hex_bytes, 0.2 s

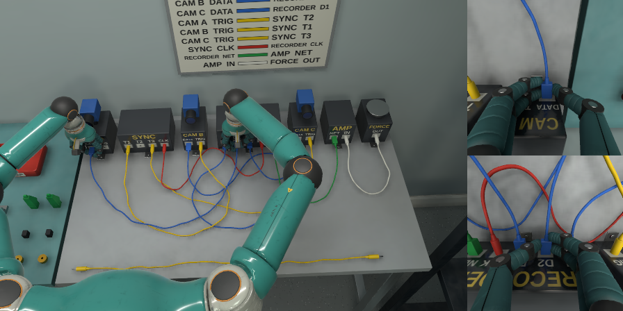R -21 1084 814, -1 100 10, -100 0 -8, 9, tips 0 -13 144, 12 12 145, -12 14 147. L -498 1087 802, 0 99 10, -100 0 2, 12, tips 0 17 145, 12 -12 146, -12 -11 146. Base. Camera 1913, -2 81 58, 100 3 0

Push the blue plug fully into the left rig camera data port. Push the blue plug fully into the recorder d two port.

80A7FD7ED800800800EDA80071085C8008CF8418008CF8428388097EB800800800E5B80089683480078482D80078382F800800800
